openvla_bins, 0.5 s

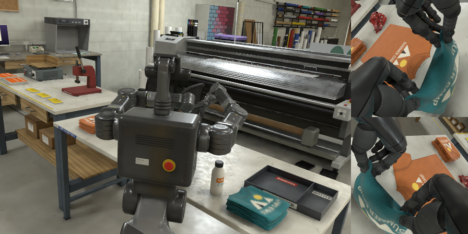R 119 32 1784, -7 97 25, -98 -12 17, 2, tips 15 35 125, 21 51 126, 5 52 126, -13 47 122, -27 49 110. L 45 75 1707, 1 94 33, 33 31 -89, 3, tips 16 -35 125, 24 -51 126, 3 -54 125, -13 -48 122, -28 -49 109. Base. Camera 778, 6 -95 -31

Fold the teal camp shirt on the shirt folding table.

128 98 113 126 160 139 0 128 128 128 128 128 128 128 128 128 128 128 128 128 128 128 119 95 122 126 159 138 0 128 128 128 128 128 128 128 128 128 128 128 128 128 128 128 128 128 128
